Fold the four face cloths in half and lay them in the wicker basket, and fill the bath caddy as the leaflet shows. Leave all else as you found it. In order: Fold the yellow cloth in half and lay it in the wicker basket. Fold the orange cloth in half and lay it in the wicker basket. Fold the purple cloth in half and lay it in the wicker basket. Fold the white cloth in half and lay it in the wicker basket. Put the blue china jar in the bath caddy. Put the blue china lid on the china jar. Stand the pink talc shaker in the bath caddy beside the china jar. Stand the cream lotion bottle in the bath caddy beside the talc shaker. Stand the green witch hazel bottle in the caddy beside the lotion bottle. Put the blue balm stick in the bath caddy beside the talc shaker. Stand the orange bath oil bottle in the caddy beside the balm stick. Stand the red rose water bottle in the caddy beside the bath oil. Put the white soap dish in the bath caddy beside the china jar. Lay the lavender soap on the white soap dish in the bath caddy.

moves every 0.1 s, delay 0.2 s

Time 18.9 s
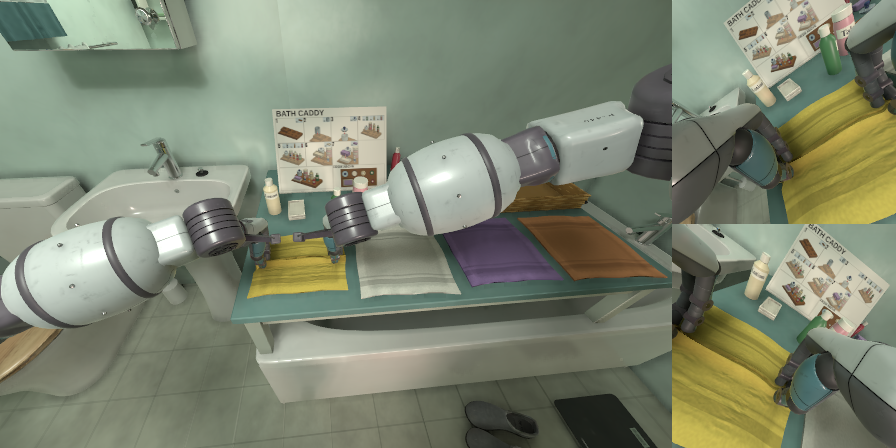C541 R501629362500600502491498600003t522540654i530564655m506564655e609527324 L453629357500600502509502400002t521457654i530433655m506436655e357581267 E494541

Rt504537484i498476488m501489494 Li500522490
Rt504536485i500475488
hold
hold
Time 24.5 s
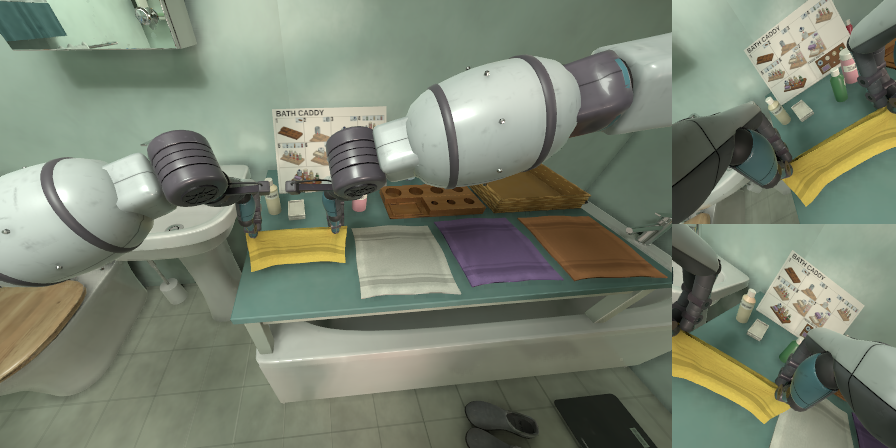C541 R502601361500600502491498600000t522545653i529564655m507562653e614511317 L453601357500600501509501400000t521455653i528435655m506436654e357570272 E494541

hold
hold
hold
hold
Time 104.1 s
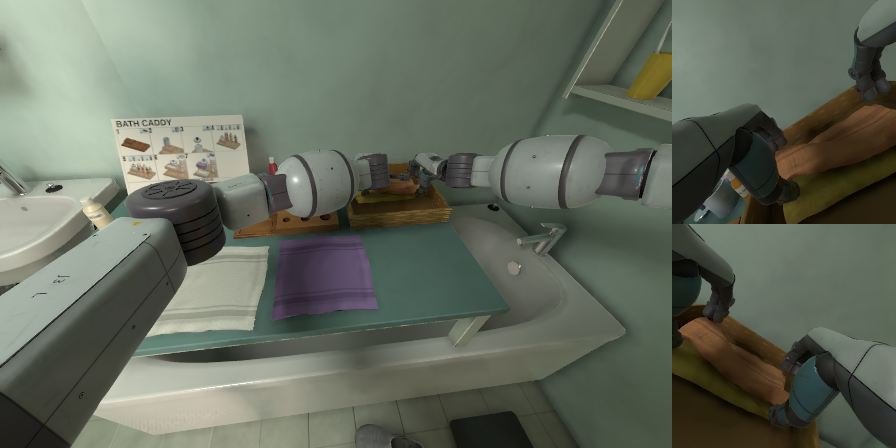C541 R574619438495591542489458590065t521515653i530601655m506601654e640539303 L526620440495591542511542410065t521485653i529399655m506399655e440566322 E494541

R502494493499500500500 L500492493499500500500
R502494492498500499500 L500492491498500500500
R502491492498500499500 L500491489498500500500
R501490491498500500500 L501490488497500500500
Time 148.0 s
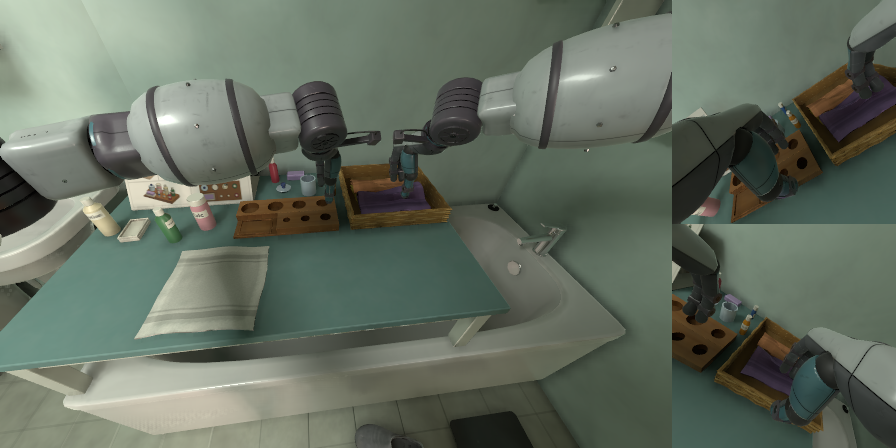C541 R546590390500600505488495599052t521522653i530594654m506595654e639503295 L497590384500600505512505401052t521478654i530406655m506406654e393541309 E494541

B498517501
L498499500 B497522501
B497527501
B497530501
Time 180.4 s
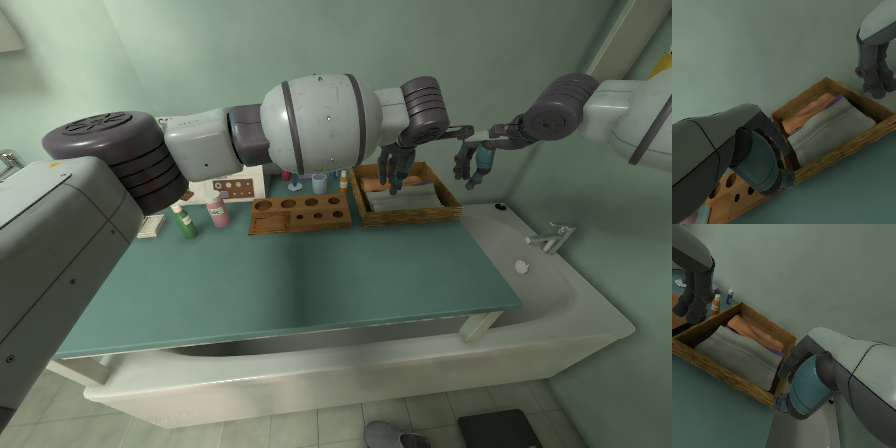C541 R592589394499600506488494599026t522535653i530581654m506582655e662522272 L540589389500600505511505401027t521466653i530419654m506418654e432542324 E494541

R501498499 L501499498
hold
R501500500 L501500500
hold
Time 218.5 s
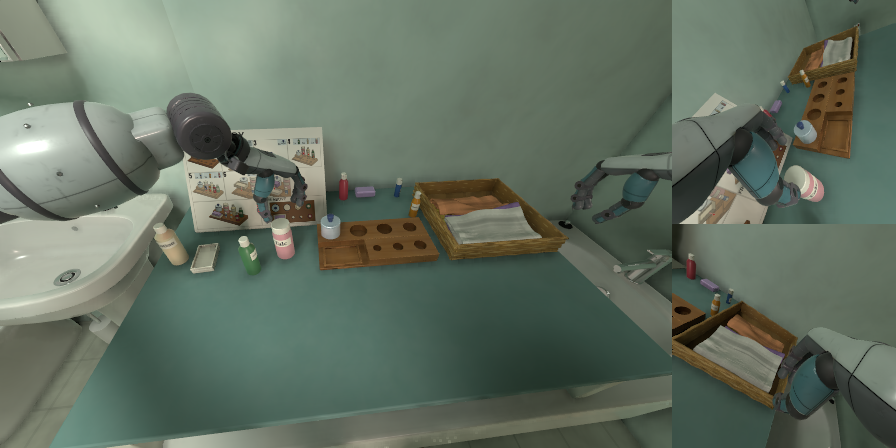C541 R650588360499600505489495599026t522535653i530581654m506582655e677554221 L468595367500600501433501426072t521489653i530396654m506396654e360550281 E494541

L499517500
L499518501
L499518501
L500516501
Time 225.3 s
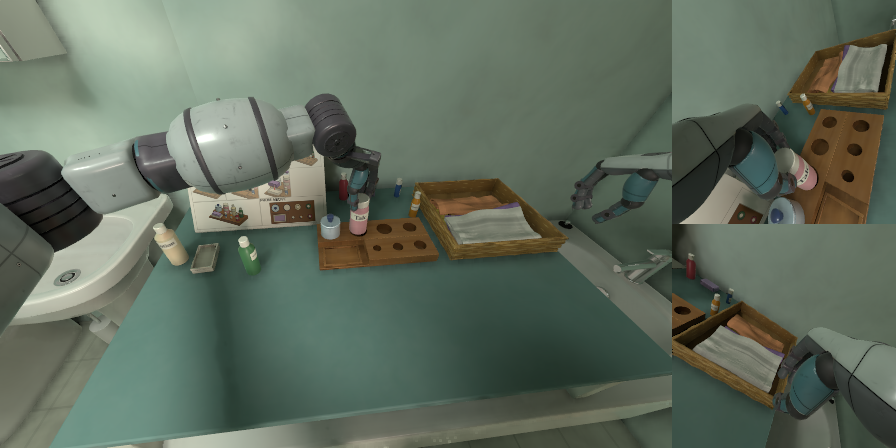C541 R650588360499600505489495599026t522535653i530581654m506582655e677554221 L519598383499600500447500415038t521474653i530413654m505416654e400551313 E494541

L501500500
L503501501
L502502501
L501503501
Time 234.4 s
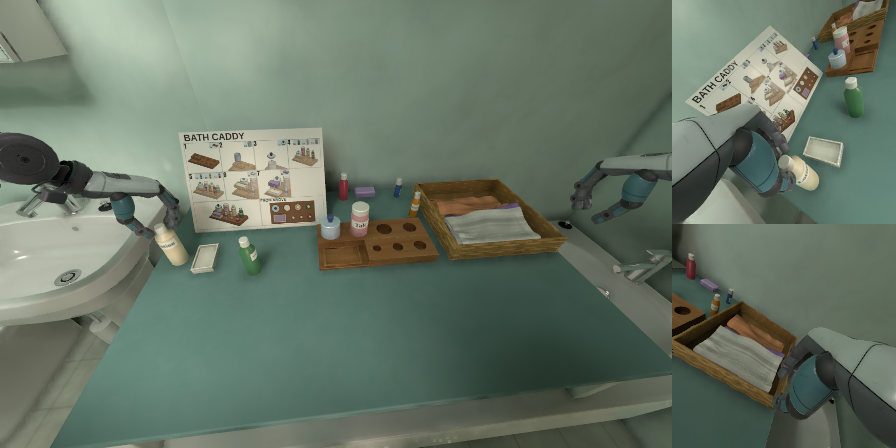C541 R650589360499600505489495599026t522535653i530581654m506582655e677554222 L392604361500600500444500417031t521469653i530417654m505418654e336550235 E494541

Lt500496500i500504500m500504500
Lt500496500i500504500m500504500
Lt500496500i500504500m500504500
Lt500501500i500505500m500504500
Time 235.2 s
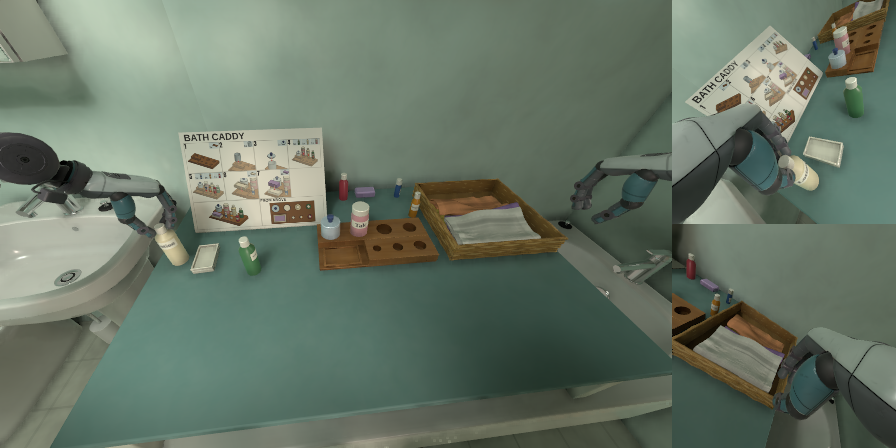C541 R650589360499600505489495599026t522535653i530581654m506582655e677554222 L392603361500600500444500417019t521466653i530424655m506427654e336550235 E494541

L500497500m500505500
L500494500t500499500i500501500m500502500
L501490500t500492498i500505498m500501499
L501488500t501485497i500510497m501502498
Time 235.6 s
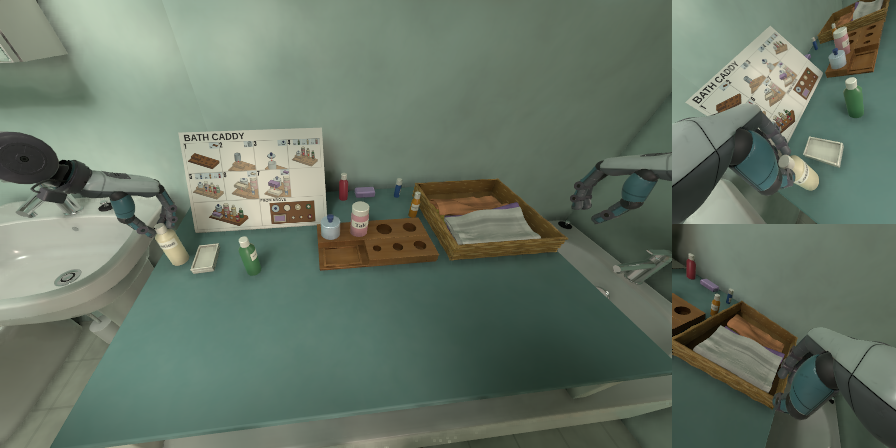C541 R650589360499600505489495599026t522535653i530581654m506582655e677554222 L392603361500600500444500417017t521465653i530423655m505433654e337550235 E494541

L500486499t502481495i499512496m501504497
L501485500t502486496m500503498
L510484503t501494498i500504499m500502499e502495508
L522484508500501500500t500497499i500503499m500502500e504493516
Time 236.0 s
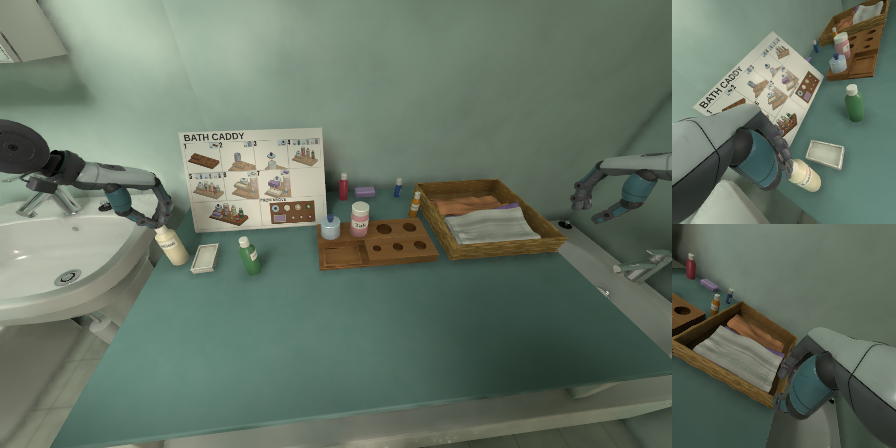C541 R650589360499600505489495599026t522535653i530581654m506582655e677554222 L392598361500600500444500417000t522453651i530431652m506435653e336549235 E494541

L537484512t499509504i501494503m500498503
L547485514500501500500t499506504i500497503m500499503
L550488513500501500500t499504503
L547493511500501500500t500497501i500503501
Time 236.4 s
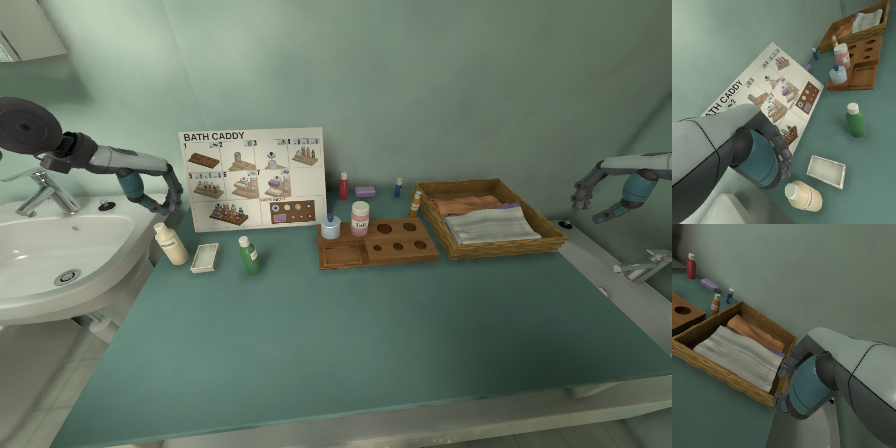C541 R650588360499600505489495599026t522535653i530581654m506582655e677554222 L401591364500600500443500418000t522451650i530433652m506437652e338547241 E494541

L545496508t500495500i500505500e512498528
L543498506t500495500i500506500
L543499505501501500500t500498500i500502500
L544502505t500493498i500506498m500502499
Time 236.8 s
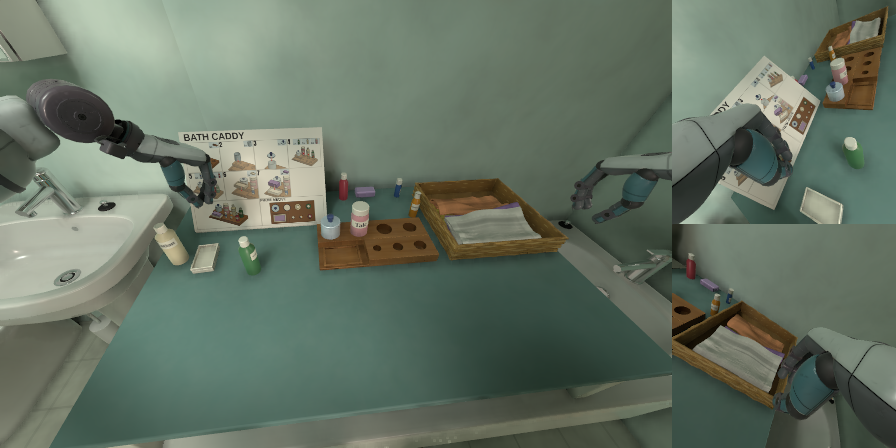C541 R650588360499600505489495599026t522535653i530581654m506582655e677554222 L423588369500600500442500418000t522452653i530433655m506436655e343547254 E494541

L545502505500501500500t501486495i499510496m500504498e515500527
L546501503t502483493i499512495m500505497e516499527
L545499500t502484494e515499524
L544498497500501499500e515499523
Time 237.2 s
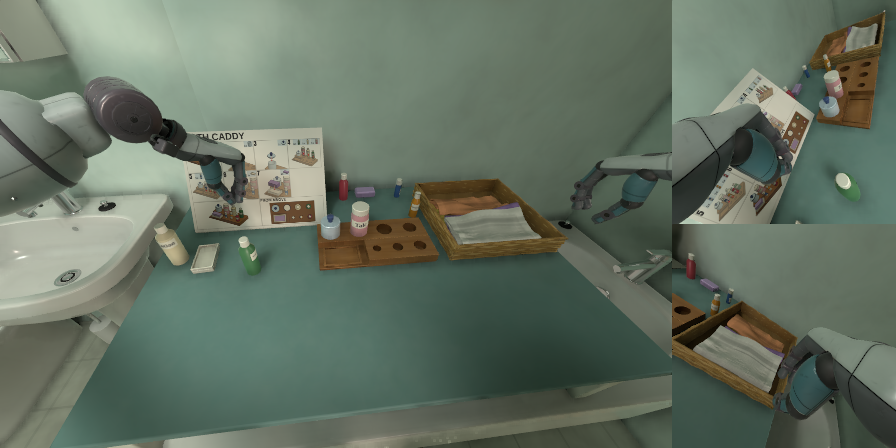C541 R650589360499600505489495599026t522535653i530581654m506582655e677554222 L442588371500600500441500419000t521449652i530435655m506438654e349548265 E494541

L543498492
L543499487
L544500484501501500500
L544501483e517498520
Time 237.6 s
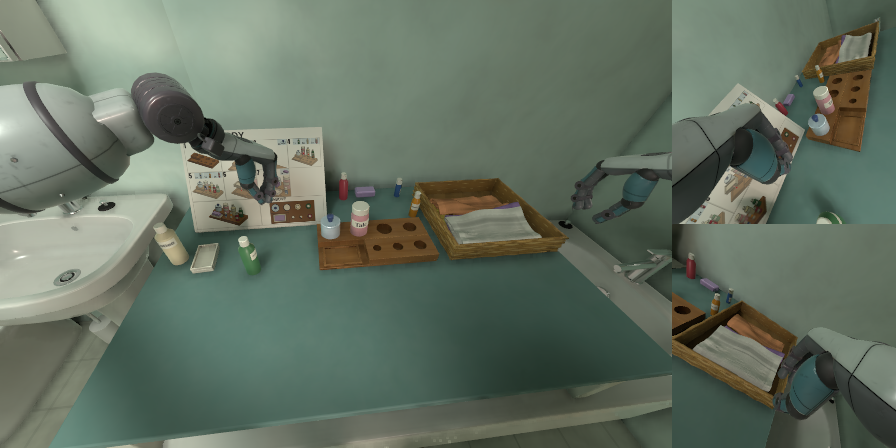C541 R650588360499600505489495599026t522535653i530581654m506582655e677554222 L461587369500600500441500419000t521448652i529436654m506439653e356547276 E494541

L544500484e518497521
L544498487e521498523
L544499493499501500500e525499526
L545498500e530498529
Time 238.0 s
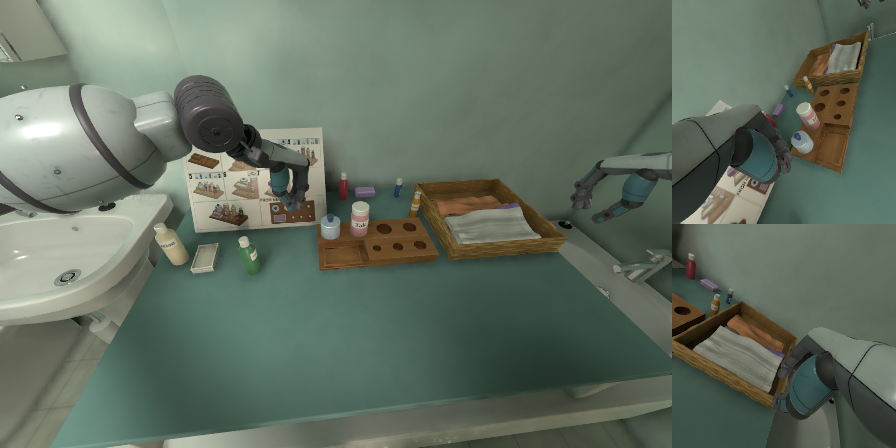C541 R650588360499600505489495599026t522535653i530581654m506582655e677554222 L480587362500600500440500420000t521448652i529436654m506439653e363547284 E494541

L547500503500501500500e533499530
L548502504e535500529
L547502503e535500527
L545501503e536500525
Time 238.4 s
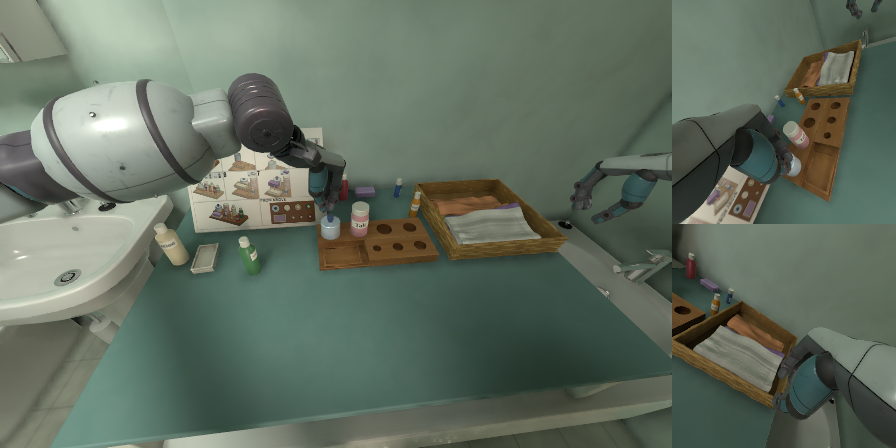C541 R650589360499600505489495599026t522535653i530581654m506582655e677554222 L499587362500600500439500421000t521448652i529436654m506439653e375546296 E494541

L544502503e535500523
L542501505501501499500e534500520
L539502510e533501518
L536501517501501500500
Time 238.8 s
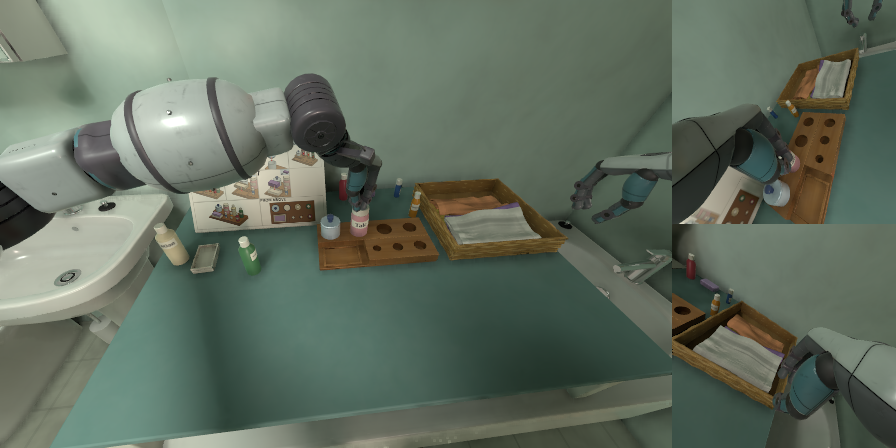C541 R650588360499600505489495599026t522535653i530581654m506582655e677554222 L518588364500600500439500421000t521448652i529436654m506439653e390546308 E494541

L534503529500501500500
L532503538
L524505536501501499500
L514506528e520501507
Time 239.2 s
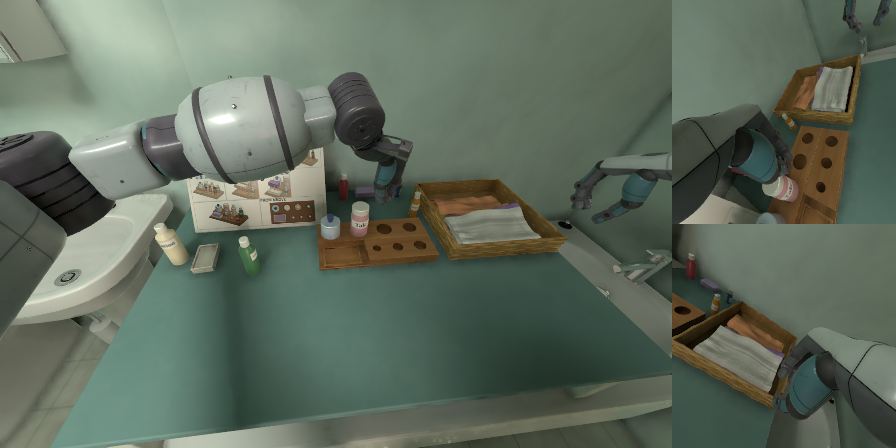C541 R650589360499600505489495599026t522535653i530581654m506582655e677554222 L534589373500600499438499422000t521448652i529436654m506439653e406546316 E494541

L505506519
L501507512501500500500
L500508507
L500507503
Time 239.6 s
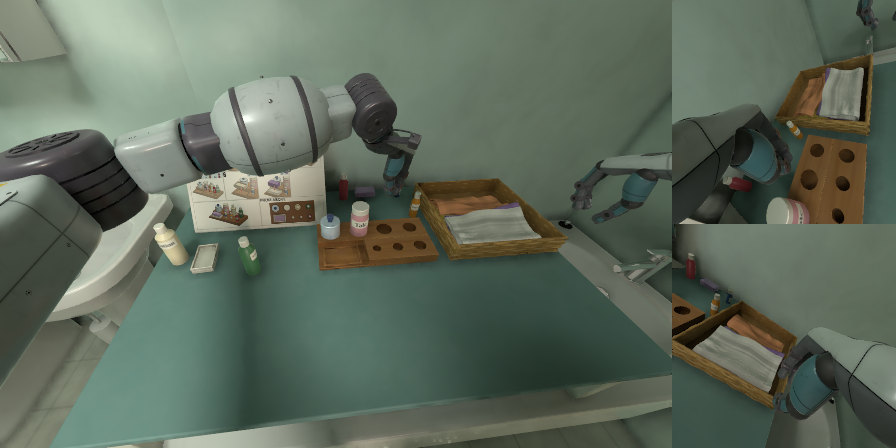C541 R650589360499600505489495599026t522535653i530581654m506582655e677554222 L539591384500600500437500422000t521448652i529436654m506439653e416547319 E494541

hold
L499501500
hold
hold
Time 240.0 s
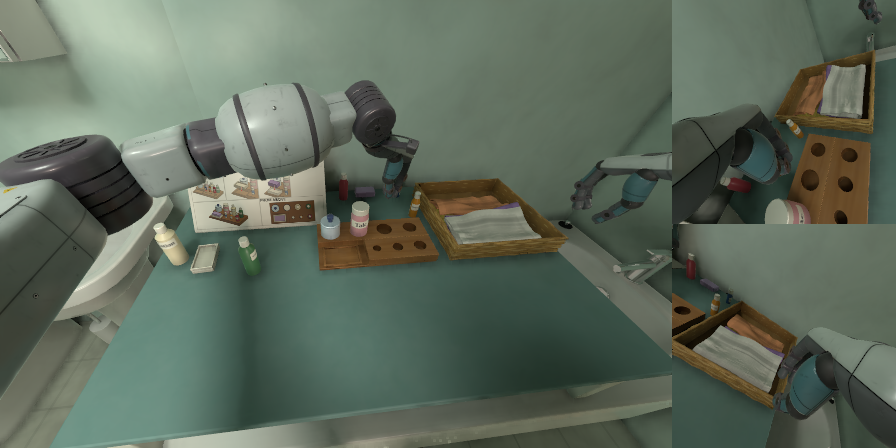C541 R650589360499600505489495599026t522535653i530581654m506582655e677554221 L539594385500600500437500422000t521448652i529436654m506439653e417549319 E494541

L492497499t502486495i500510496
L483494498t502495498i500502498m500495501
L473489496t501513501i500487500m500483502
L467485494t501521501i500481501m500477502e470493489
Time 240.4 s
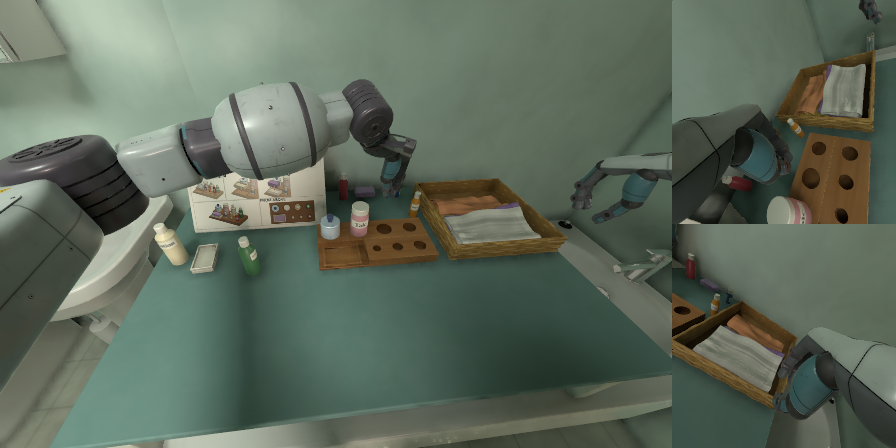C541 R650589360499600505489495599026t522535653i530581654m506582655e677554221 L537593385500600500437500422000t521448652i530436654m506438653e415549319 E494541

L462485494t501523501i500479500m500483500e467492487
L461489494t500517501i500485500m500486500e466494485
L459495493e465498483
L458497493e466500482
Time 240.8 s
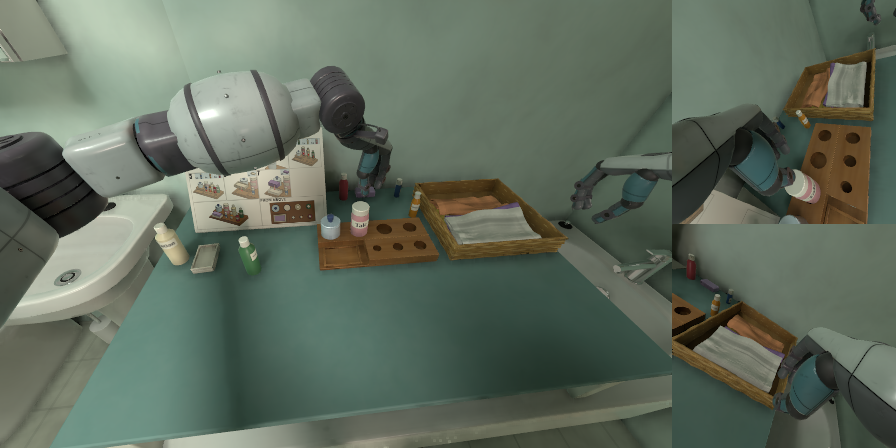C541 R650588360499600505489495599026t522535653i530581654m506582655e677554222 L523587383500600501437501422031t522468653i530416655m506417654e404546315 E494541

L456501494499499500500t500501500e465501480
L455502494
L454501492499499500500
L452499491499499500500
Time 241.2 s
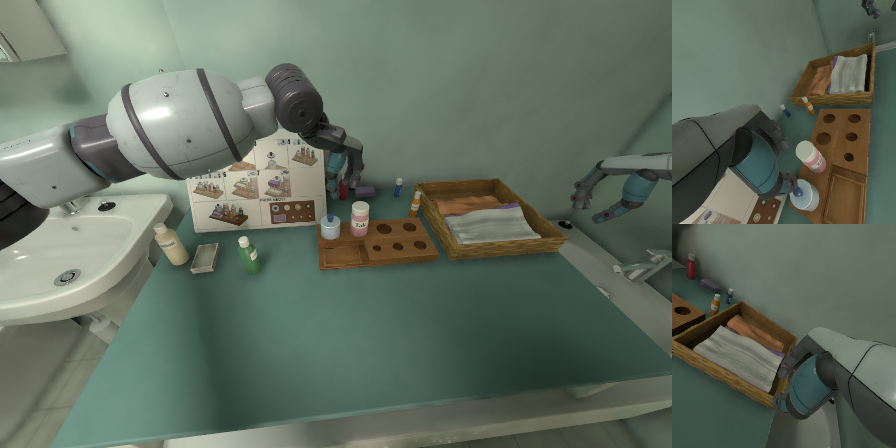C541 R650588360499600505489495599026t522535653i530581654m506582655e677554221 L504586380500600501438501422042t522473653i530411654m506410655e389546307 E494541

L449499491499498500500e463500470
L447501491e464498468
L446502491500499501500e466499467
L446501492500499501500e469501467
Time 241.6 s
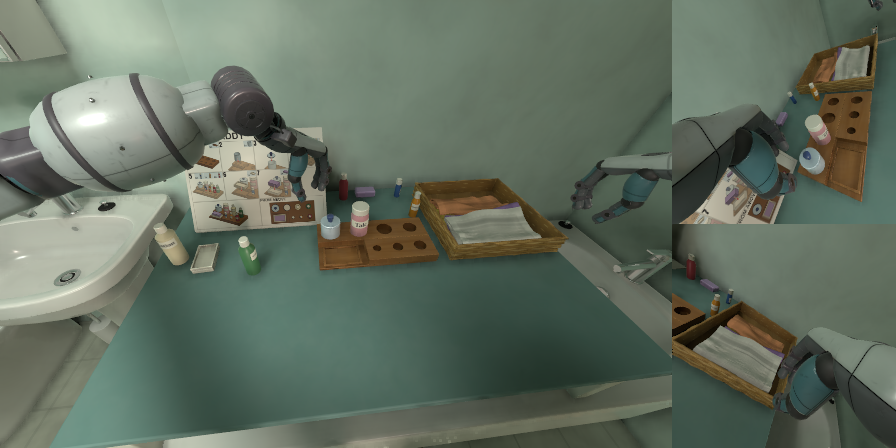C541 R650588360499600505489495599026t522535653i530581654m506582655e677555221 L484586376501600500439501420042t522473653i530411654m506410655e373547295 E494541

L446500492499499500500e469501465
L446500492499498500500e471500464
L446501491e473499464
L446500490
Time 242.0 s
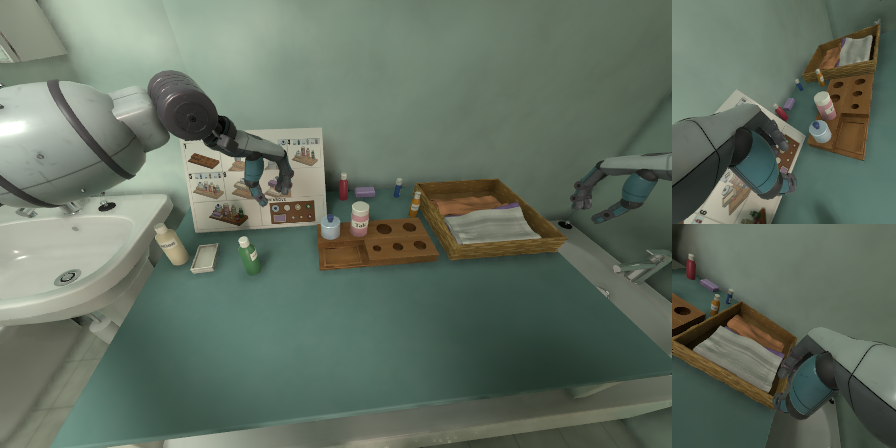C541 R650589360499600505489495599026t522535653i530581654m506582655e677554222 L464587372500600501440501420042t522473653i530411654m506410655e359548280 E494541

L447501491499499500500
L449499493
L451500492500498501500e484497469
L453499490e484495467
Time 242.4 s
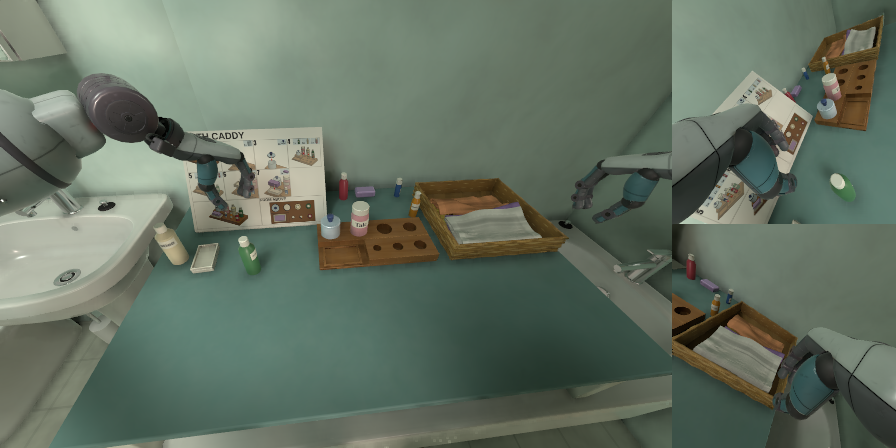C541 R650588360499600505489495599026t522535653i530581654m506582655e677554222 L438586368501600500442501419042t522473653i530411654m506410655e348548264 E494541

L454499491500499500500e486497469
L453501493499499500500e489499473
L452505495e491500476
L453508496e492500477
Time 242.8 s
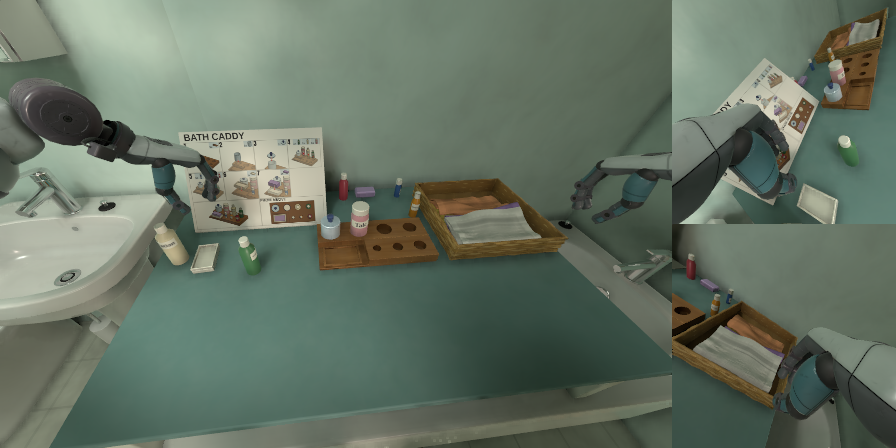C541 R650588360499600505489495599026t522535653i530581654m506582655e677554222 L418587364500600501443501418042t522473653i530411654m506410655e341547250 E494541

L455514495e493502478
L461515494e494501480
L474516496
L487515500
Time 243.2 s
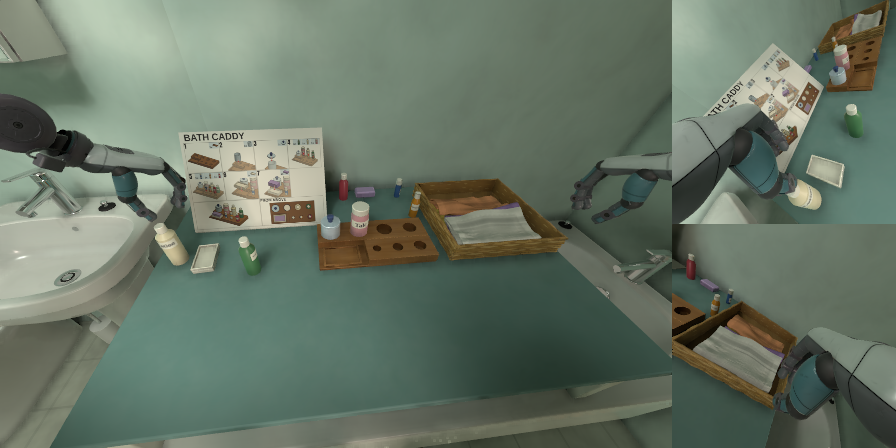C541 R650589360499600505489495599026t522535653i530581654m506582655e677554222 L398591362500600500444500417042t522473653i530411654m506410655e338547240 E494541

L495515501
L499516501
L499515501
L499515501
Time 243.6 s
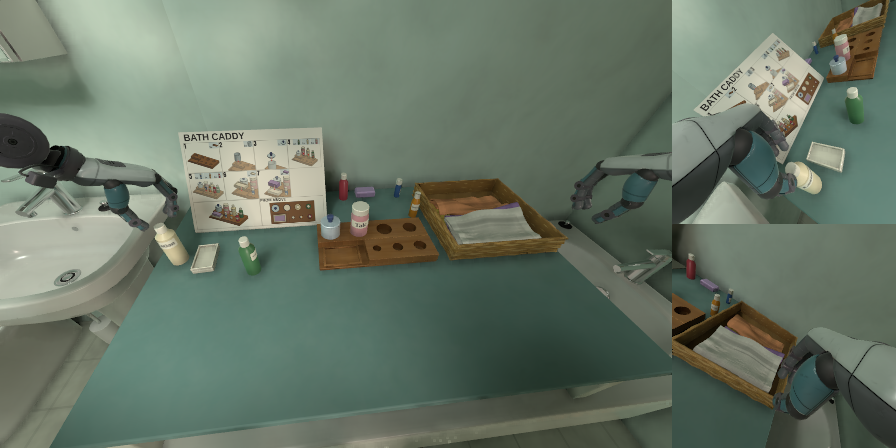C541 R650589360499600505489495599026t522535653i530581654m506582655e677554221 L393597361500600500444500417042t522473653i530411654m506410655e337548236 E494541

L499513500
L500510500
L500505500
hold
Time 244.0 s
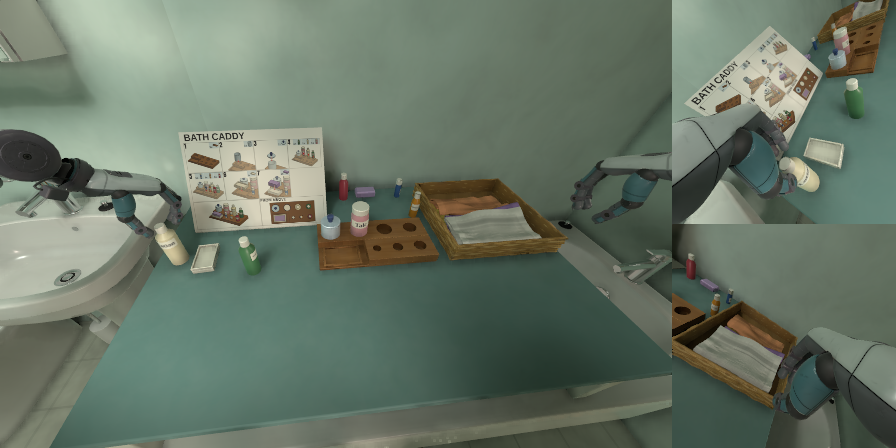C541 R650589360499600505489495599026t522535653i530581654m506582655e677554222 L393603362500600500444500417042t522473653i530411654m506410655e337550236 E494541

hold
Lt500497500i500501500m500502500
Lt500494500i500504500m500505500
Lm500505500
Lt500495500i500504500m500505500
Lt500496500i500504500m500505500
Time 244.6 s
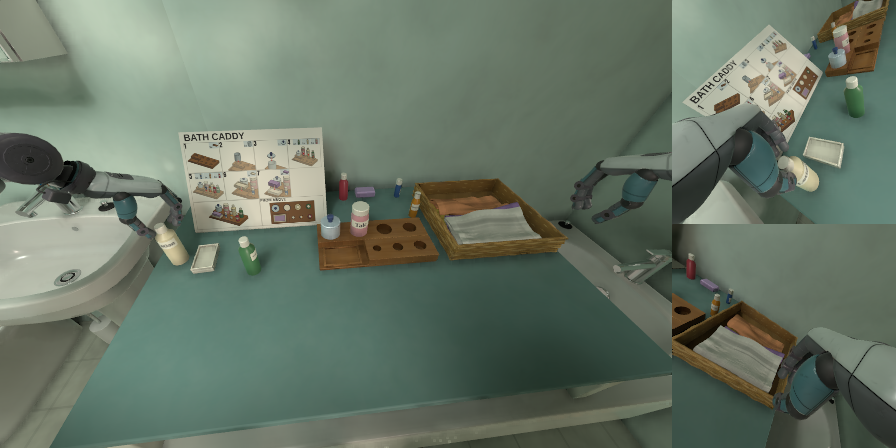C541 R650589360499600505489495599026t522535653i530581654m506582655e677554222 L393604362500600500444500417036t522470653i530413654m506413655e337551236 E494541

Lt500496500i500504500m500505500
Lt500496500i500504500m500505500
Lt500495500i500504500m500505500
Lt499495500i500504500m500505500
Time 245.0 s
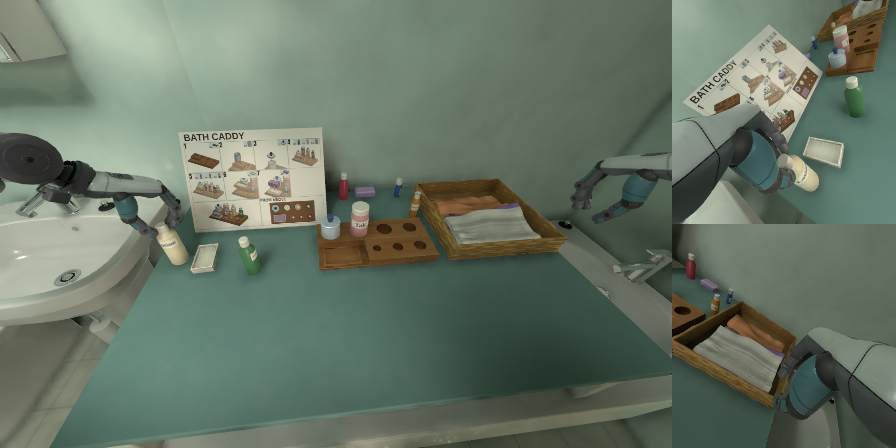C541 R650589360499600505489495599026t522535653i530581654m506582655e677554222 L393604362500600500444500417026t522465653i529418654m506419655e337551236 E494541

Lt499495500i500504500m500505500
Lt499500500i501500500m500506500
Lm500506500
Li500499500m500506500
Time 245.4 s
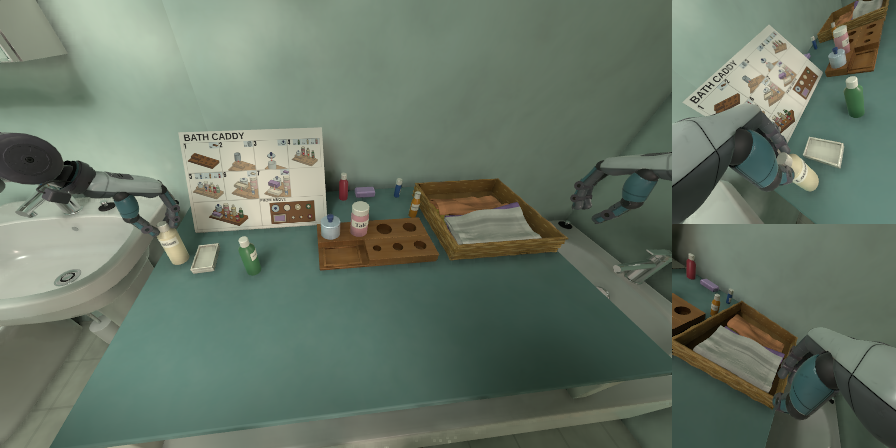C541 R650589360499600505489495599026t522535653i530581654m506582655e677554222 L393604362500600500444500417018t521461654i529421655m506425655e337551236 E494541

Lm500506500
Lm500506499
Lt501490498i500504499m500502498
Lt502483495i500509497m500503497
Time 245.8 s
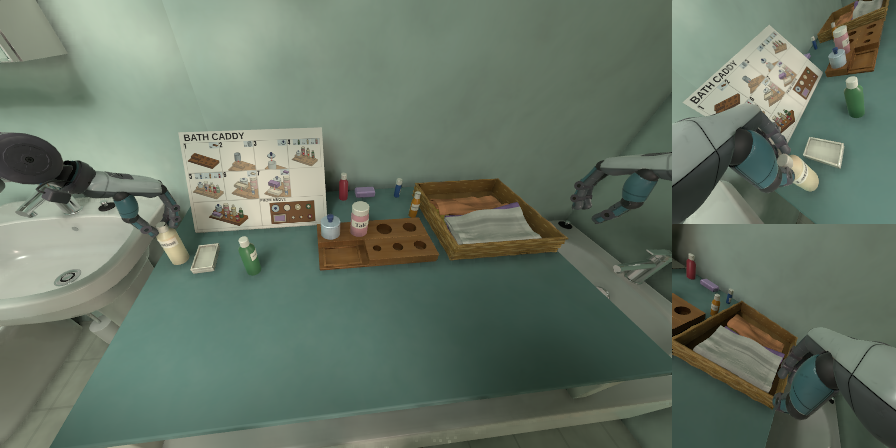C541 R650589360499600505489495599026t522535653i530581654m506582655e677554222 L393604362500600500444500417018t521464654i530420655m506431655e337550236 E494541

Lt502478494i500511497m501504497
Lt501485495i500509497
Lt500489497i499508498m501503499
hold
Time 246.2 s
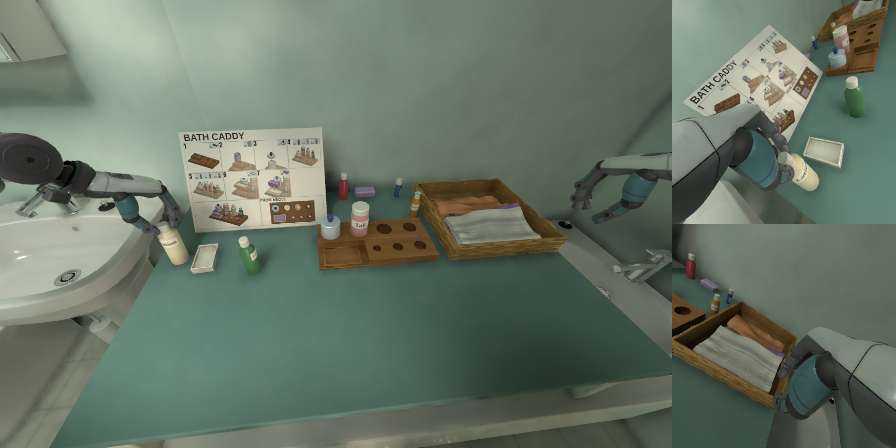C541 R650589360499600505489495599026t522535653i530581654m506582655e677554222 L393604362500600500444500417012t522459653i530421654m506432654e337550236 E494541

Li499508498
Lm500502499
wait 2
L500499500500497499500
L500497500500493499500
L500495500501488500500
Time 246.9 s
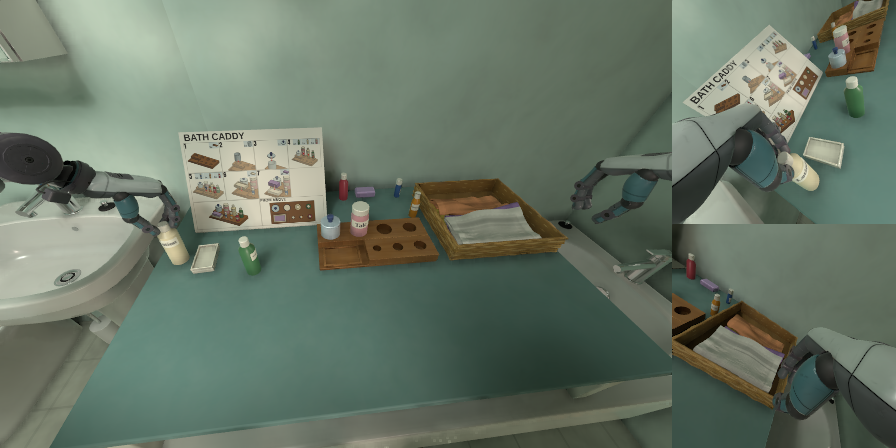C541 R650589360499600505489495599026t522535653i530581654m506582655e677554222 L393604362500600500444500417012t522459653i530421654m506433654e337550236 E494541

L501492500501486500500
L501491500501484500500t501488496i500509497
L500491501501484500500t501486496i500510497m500503499
L499491501501484499500t501485495i500512496
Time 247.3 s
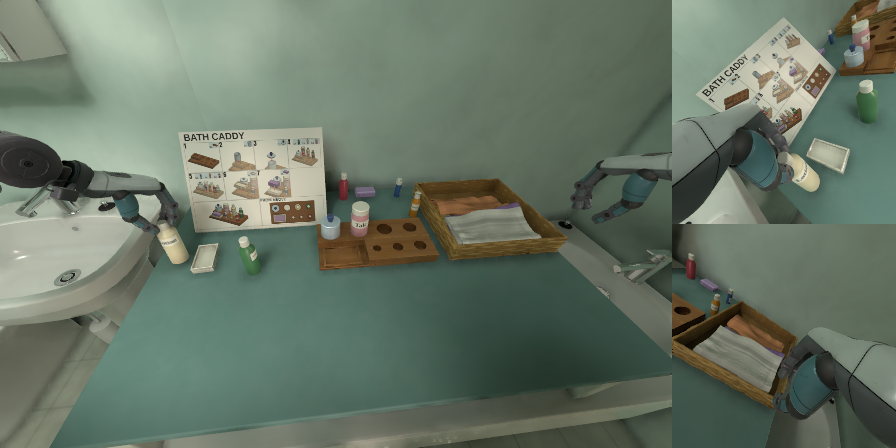C541 R650589360499600505489495599026t522535653i530581654m506582655e677554222 L393602362501600501457501410012t521459653i530421654m506432654e336550234 E494541

L499492500501484499500t501484495m500504498
L500492499501484500500i499512496e500495500
L500492499501484500500t502484495e500496500
L500492500501485500500e500497501
